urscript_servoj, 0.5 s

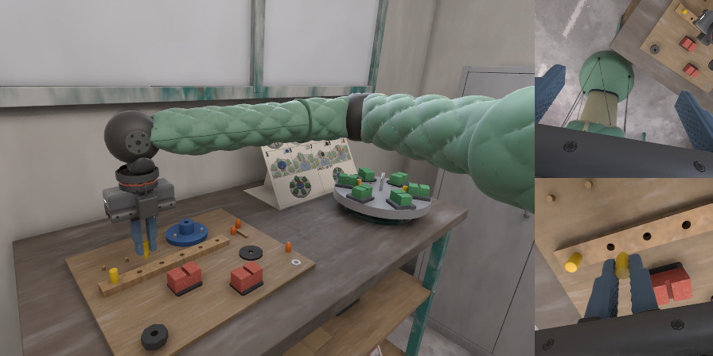R joints 85 58 -89 116 86 -88 82, 695 -275 80, 0 0 -100, -41 -91 0, 13. L joints 118 25 -79 99 -61 107 -100, 639 -23 531, 0 0 -100, 0 -100 0, 110. Torso joints 639. Camera 272 71 401, 42 -84 -33, -89 -46 4
servoj([1.4812, 1.0037, -1.5475, 2.0230, 1.4949, -1.5384, 1.4375]) # right
rq_move(226) # right
servoj([2.0626, 0.4389, -1.3870, 1.7205, -1.0586, 1.8641, -1.7413]) # left
rq_move(0) # left
set_torso([0.639])

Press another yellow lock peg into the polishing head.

servoj([1.5108, 1.2619, -1.5203, 2.1232, 1.5437, -1.5729, 1.3679]) # right
rq_move(240) # right
servoj([2.0615, 0.4401, -1.3872, 1.7194, -1.0592, 1.8643, -1.7435]) # left
